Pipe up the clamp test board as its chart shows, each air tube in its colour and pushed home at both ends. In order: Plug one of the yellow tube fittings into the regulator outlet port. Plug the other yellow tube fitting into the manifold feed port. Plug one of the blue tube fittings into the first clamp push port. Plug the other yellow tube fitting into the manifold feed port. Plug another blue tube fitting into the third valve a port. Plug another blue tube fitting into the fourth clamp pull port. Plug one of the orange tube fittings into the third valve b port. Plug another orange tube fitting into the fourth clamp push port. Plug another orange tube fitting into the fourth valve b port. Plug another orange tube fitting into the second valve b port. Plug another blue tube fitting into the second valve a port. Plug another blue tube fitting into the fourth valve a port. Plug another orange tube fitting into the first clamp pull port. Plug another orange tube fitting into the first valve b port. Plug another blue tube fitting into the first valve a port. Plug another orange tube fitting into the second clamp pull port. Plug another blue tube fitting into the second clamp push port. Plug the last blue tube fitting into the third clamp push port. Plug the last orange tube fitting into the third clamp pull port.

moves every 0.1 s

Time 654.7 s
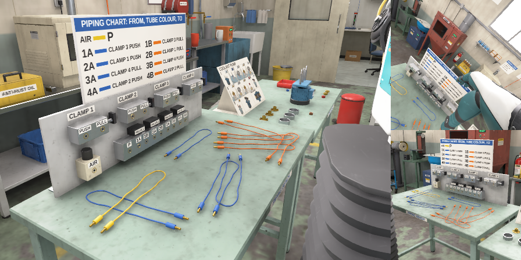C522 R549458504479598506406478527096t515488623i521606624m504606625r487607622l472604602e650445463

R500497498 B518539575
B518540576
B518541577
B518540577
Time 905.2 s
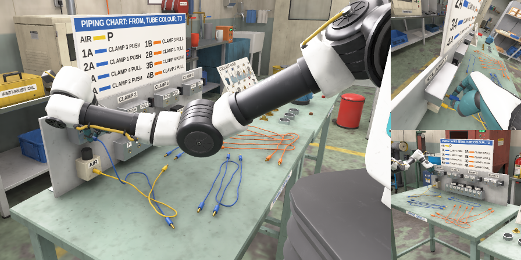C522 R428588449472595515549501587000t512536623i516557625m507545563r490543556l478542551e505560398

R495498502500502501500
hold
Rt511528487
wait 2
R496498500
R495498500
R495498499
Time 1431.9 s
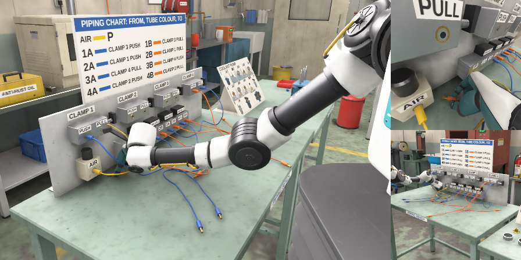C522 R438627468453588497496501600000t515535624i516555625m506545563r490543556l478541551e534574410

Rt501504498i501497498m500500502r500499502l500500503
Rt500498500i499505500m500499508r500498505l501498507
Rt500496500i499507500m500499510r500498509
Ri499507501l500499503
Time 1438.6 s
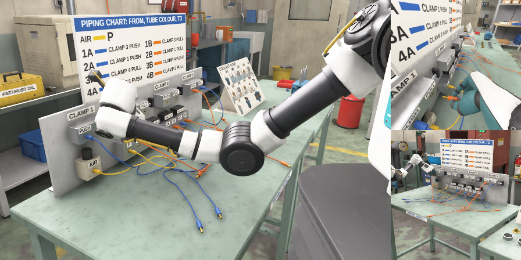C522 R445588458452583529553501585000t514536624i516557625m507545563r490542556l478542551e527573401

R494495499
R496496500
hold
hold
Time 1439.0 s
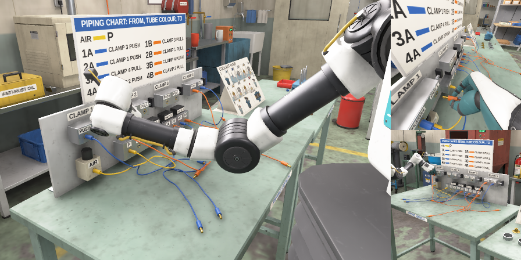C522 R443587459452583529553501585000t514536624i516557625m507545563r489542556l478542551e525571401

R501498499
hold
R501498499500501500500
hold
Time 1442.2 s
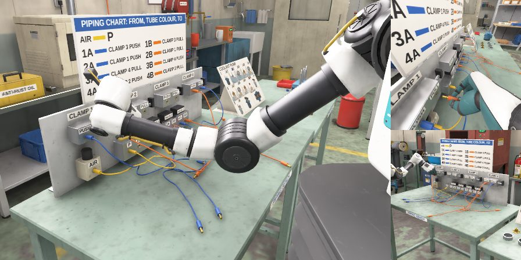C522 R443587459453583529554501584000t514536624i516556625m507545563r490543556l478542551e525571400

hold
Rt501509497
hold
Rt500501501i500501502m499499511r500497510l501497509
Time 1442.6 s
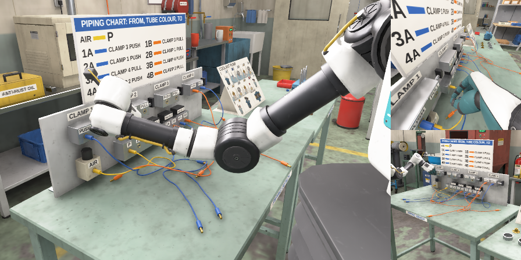C522 R443587459453583529554501584000t515541623i517551624m507545563r490543556l478542551e525571400

hold
Rt500502501i500499501
Rt500501500i500499500l500500502
R502501501500499500500t501499499i500501499
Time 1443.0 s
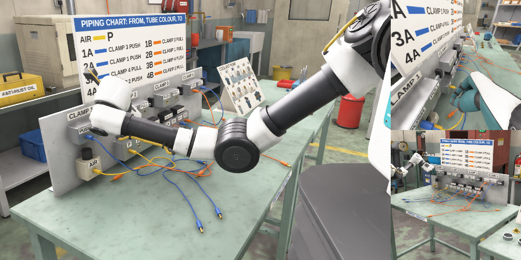C522 R443587459452583529554501584000t515540625i517553626m506544574r490540566l479539559e525571400

R504506504t500494500i499506500
R505511506500496498500t500490500i498511500
R506516508499492496500t500490500i499511500
R504517508499489495500i499507500
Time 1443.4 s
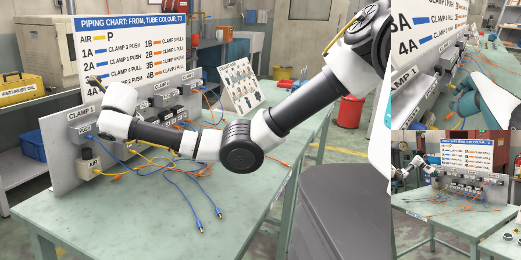C522 R444593462454585525547500588008t515531624i516563625m506544574r490540566l479539559e528573403

R503517507499489494500
R502515505499488494500
R501514504499488494500
R501513503499488494500
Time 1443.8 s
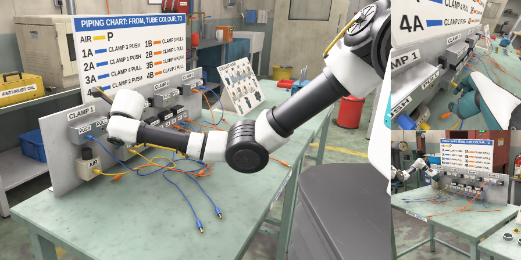C522 R445600464457589517533498594010t515529624i515564625m506544574r490540566l479539559e532574406

R500513503499488494500
R499513503499488494500
R499513502499488494500
R499513501498489494500
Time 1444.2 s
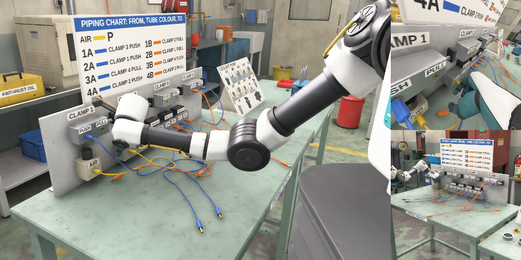C522 R444607465464593507514498599010t515529624i515564625m506544574r490540566l479539559e533574408

R499514500498489494500
R498515499499488494500
R498516499499488495500
R497518498499489495500
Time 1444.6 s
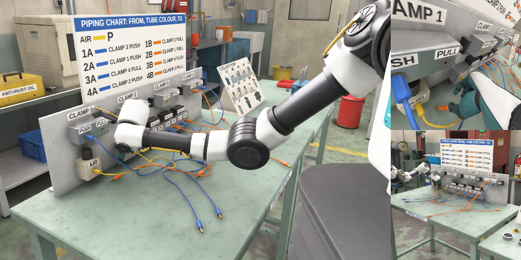C522 R443613465471596501500499600010t515529624i515564625m506544574r490540566l479539559e533574409

R496519497499490495500
R496518494499493496500
R497516493
R498513492
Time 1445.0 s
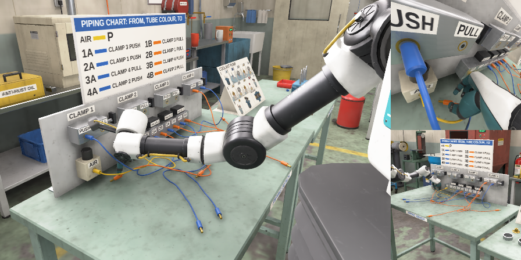C522 R442622463476597497489501599010t515529624i515564625m506544574r490540566l479539559e531573408

R499509493
R499504495
hold
hold
hold
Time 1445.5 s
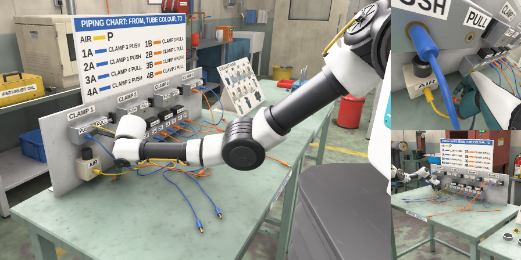C522 R441625461476597497490501599010t515529624i515564625m506544574r490540566l479539559e530573406

R502499499500498500500
R502501498500496500500
R502502498
R502502499
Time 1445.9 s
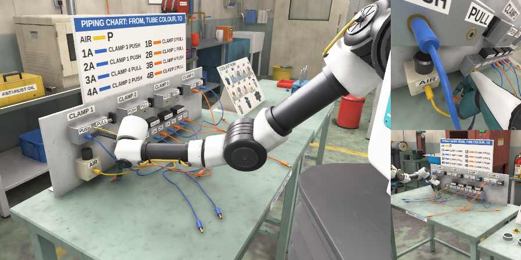C522 R441626461476597496486501599010t515529624i515564625m506544574r490540566l479539559e531573407

R502502499
R502502499
hold
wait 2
Rt500505500i500495500
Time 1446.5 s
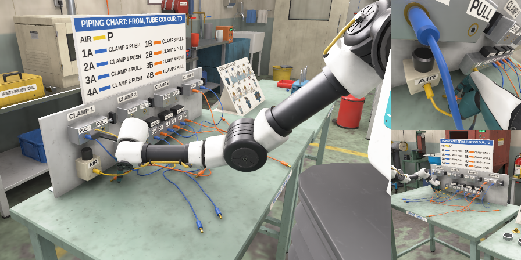C522 R441627461476597496486501599010t515529624i515564625m506544574r490540566l479539559e531574406

hold
Ri501495500
Rt500504500i501495500
Rt500504500i501495500
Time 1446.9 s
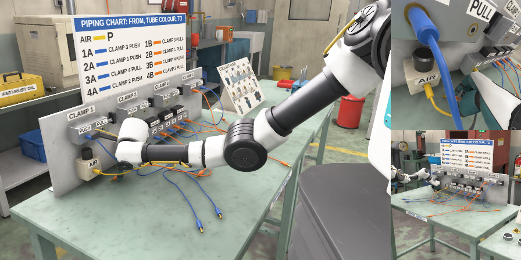C522 R441627461476597496486501599003t515533624i516559626m506544574r490540566l479539559e531574406

Rt500499500i500497500
Rt500505499i500494498
Rt501510496i501490495m500500497r500500497l500500498
Rt501515495i502487495l501500497
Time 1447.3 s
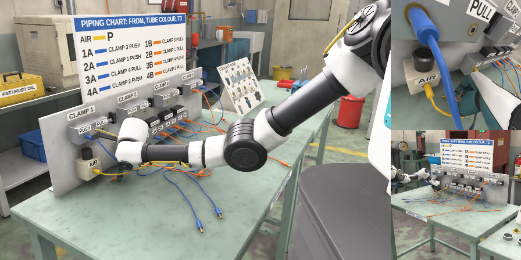C522 R441627461476597496486501599001t515534624i516556625m506544573r490540565l479539559e531574406

Rm501500497
Rt501514496m501500497r500500497l501501497
Ri502487495m500500497
Rm500500497r500500497l500500498
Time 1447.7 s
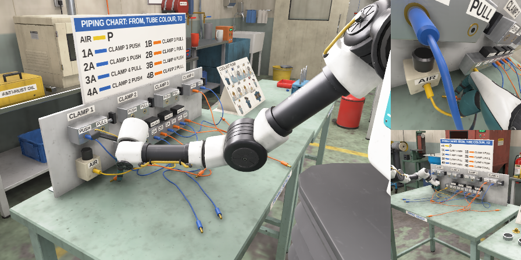C522 R441627461476597496486501599000t515535624i516556625m507544569r490540561l479540555e531574406

Rt502514495m500500497r500501497l500500498
hold
Rm500500497r500501497l500501498
hold
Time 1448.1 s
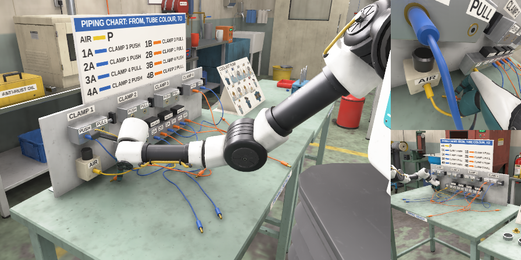C522 R441627461476597496486501599000t515535624i516556625m507544566r490541558l479540553e531574406

Rm500500497r500501498l500501498
hold
hold
R501496499m500501499r500502499l500501500
R501493499
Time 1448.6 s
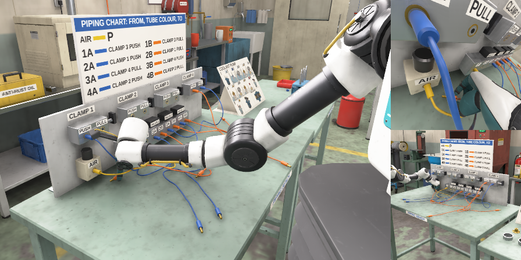C522 R441627461476597496486501599000t515535624i516556625m507545563r490543556l478542551e531574406

R502491500500501502500
R503490502500502505500
R503489504500504507500
R504489505499505508500
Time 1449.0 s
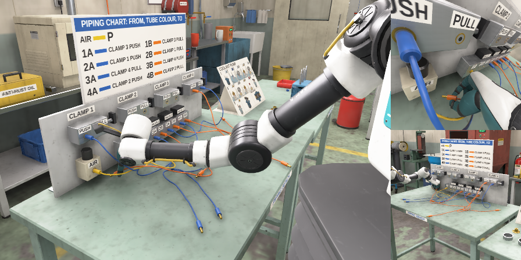C522 R442624462471596497489500599001t515535624i516556625m507545563r490543556l478542551e534575408

R503491503499504506500
hold
hold
hold
R500502499501500497500
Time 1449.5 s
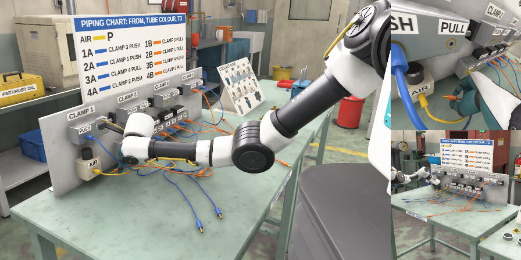C522 R442622463466594497493501600001t515535624i516556625m507545563r490543556l478542551e536576409

R500506500501499493500
R500507499501499492500
R500506499500499494500
R500506499
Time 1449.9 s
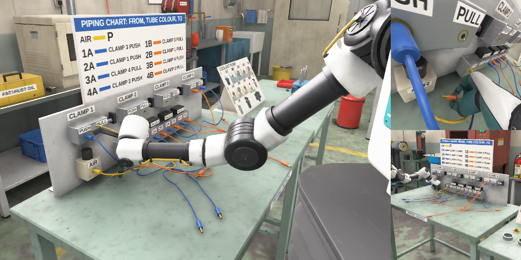C522 R442625463475597497491501600001t515535624i516556625m507545563r490543556l478542551e531573407

R501503499
R502501499
hold
hold
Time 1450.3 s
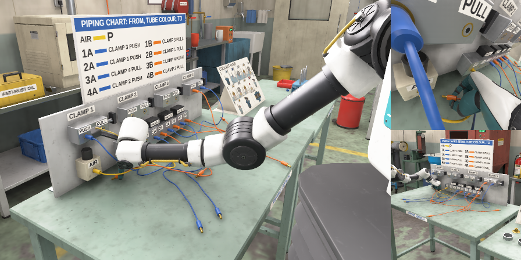C522 R442627463475597497491501600001t515535624i516556625m507545563r490543556l478542551e530573407

hold
Rt501507498i501494498
Rt499500500i500499500
Rt500498500i500502500
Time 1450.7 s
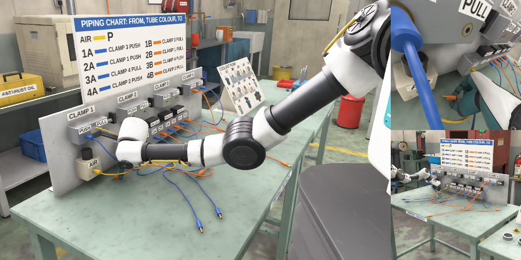C522 R442627463475597497491501600002t515534624i516557625m507545563r490543556l478542551e530573407

Rt500497500i500503500
hold
hold
Ri499502500m500500502r500499502l500499501
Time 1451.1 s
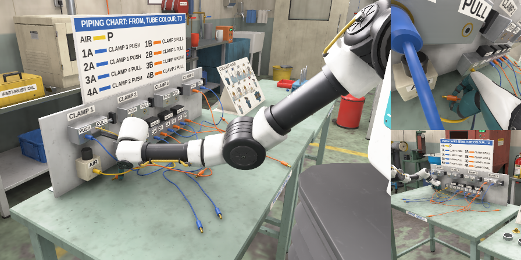C522 R442627463475597497491501600006t515532624i516560625m507545563r490543556l478542551e530573407

Rm500499506r500498506l501498505
Rm500499504r500499504l500499503
Ri500501500m500499507r500498506l501499505
Rm499501504r500499505l500499504
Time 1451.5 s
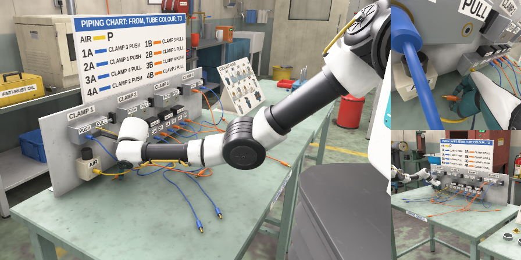C522 R442627464475597497491501600006t515532624i515562625m507544568r490541561l478540555e530573407

R501497499m499501504
Rm500500502
R501497499m500500502r500500501l501500501
hold
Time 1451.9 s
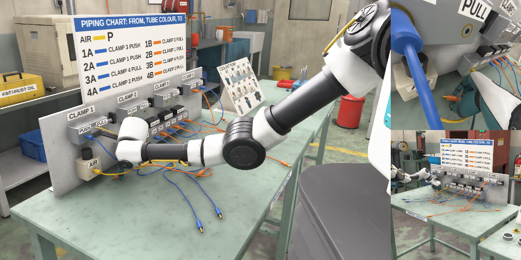C522 R442627463475597497491501600006t515532624i516562625m506544572r490541565l478539559e530573407

Rm500500501
Rm500499501
Rt500504500i500495500m500499501
hold
Rt500504500i500495500
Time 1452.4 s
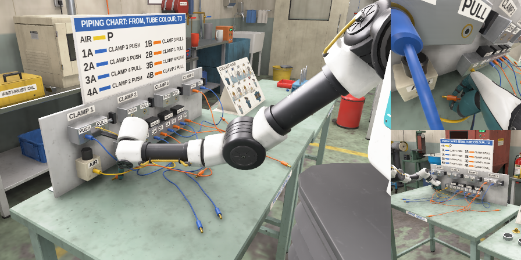C522 R442627463475597497491501600003t515534624i516559626m506544574r490541566l479539559e530573407

Rt501500500i500498499
Rt501505499i501493498m500500499r500500499
Rt501510497i502489496m500500497r500500497l500500498
Rt501513496i502488496
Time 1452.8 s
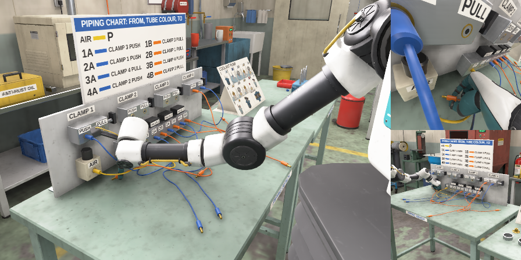C522 R442627463475597497491501600001t515534624i516557625m506544573r490541565l479539559e530573407

Rm500500497r500500497l500500497
Rt501514496i502488496m500500497r500500497
Rt501513496m500500497l501501498
Rt501509497i502492497m500500497r500500497l501501498
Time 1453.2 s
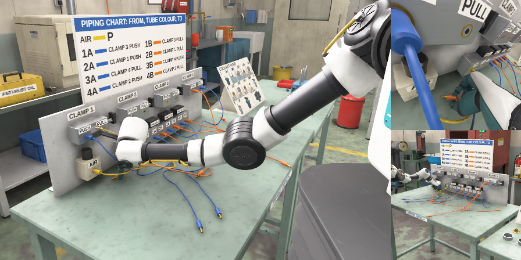C522 R442627463475597497491501600000t515535624i516557626m506544569r490541561l479539556e530573407

Rt501505498i501494498m500500497l500501498
Rm500500497r500501498l500500498
Rl499501499
Ri500495499
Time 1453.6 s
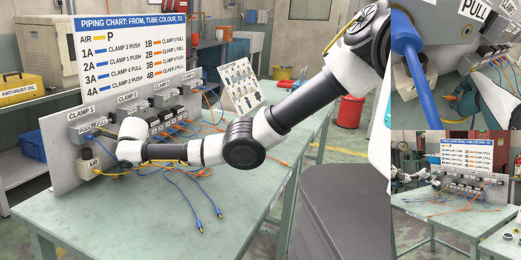C522 R442627463475597497491501600001t515534624i516557625m506544566r490541559l479540553e530573407

hold
hold
hold
Rt500504500i501496499
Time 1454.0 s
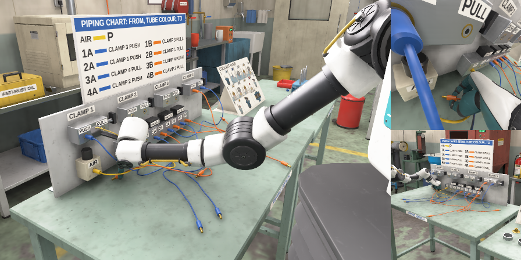C522 R442627463475597497491501600001t515535624i516558626m506544566r490541559l478541553e530573407

Rt500501500i500499500
Rt500498500i500502500
Rt500497500i499503500
hold
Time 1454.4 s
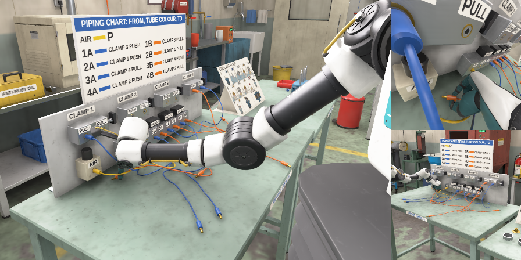C522 R442627463475597497491501600004t515533624i516560626m506544566r490541559l478541553e530573407

Rt500498500i499503500
Rt500501500m500500502r500500502l500500502
Rt500501500l500500503
R501497499i500501499m500498505r500497504l501498504
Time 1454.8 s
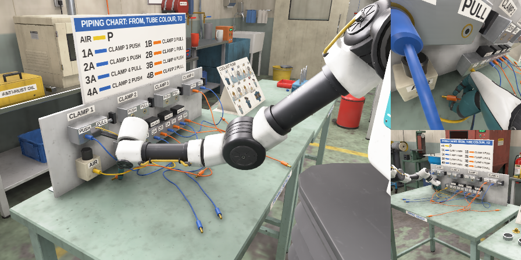C522 R442627463475597497491501600006t515532624i515562626m507544567r490541560l478541555e530573407

Rt500499500i500500499r500498504
R501496499t500499500m500499504l500500502
Rr500500502l500500502
Rm500500502r500500502
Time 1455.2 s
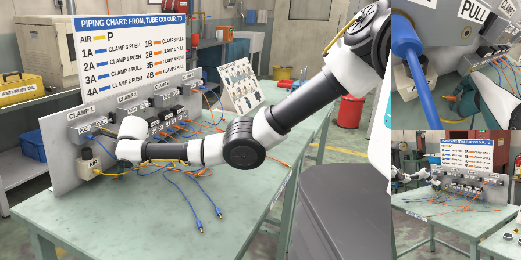C522 R442626463475597497491501600006t515531624i515562625m507542572r490539564l478540558e530573407

Rm500501502r500501502
hold
Rt500503500i500497500m500501502
Rt500505500i500496500
Ri501496500
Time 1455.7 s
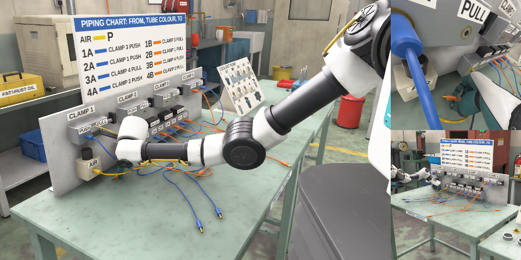C522 R442626463475597497491501600003t515534624i516560625m507543574r490540566l479540559e530573407

Rt500505500i501495500
Rt500502499i500497499
Rt501507498i501493498m500500498r500500498l500500499
Rt501512496i502489496m500500497r500500497l500500497
